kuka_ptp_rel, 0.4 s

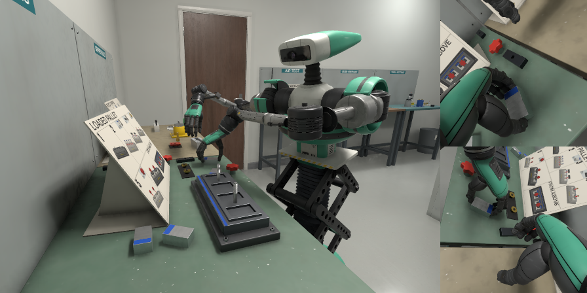R joints 139 113 -112 121 104 -78 -30, 372 -393 115, 0 0 -100, 74 67 0, 71, tips 15 4 125, 21 91 126, 4 90 125, -12 91 122, -27 89 109. L joints 93 -6 -92 93 50 -72 67, 395 -242 25, 0 0 -100, -79 61 0, 56, tips 15 -14 124, 21 -85 126, 4 -85 125, -12 -81 122, -28 -82 109. Torso joints 208. Base. Camera 927 533 335, -58 -77 -26, -80 60 0

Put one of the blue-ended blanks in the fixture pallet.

R: PTP_REL {A1 0.00, A2 -0.05, A3 0.03, A4 0.13, A5 -0.05, A6 0.01, A7 0.17}
R: GRIP(71.8)
L: PTP_REL {A1 2.46, A2 6.60, A3 4.10, A4 3.72, A5 3.71, A6 -2.00, A7 -3.51}
L: GRIP(41.1)
L: SET_middle({middle_x 0.0, middle_y 1.0, middle_z 0.1})
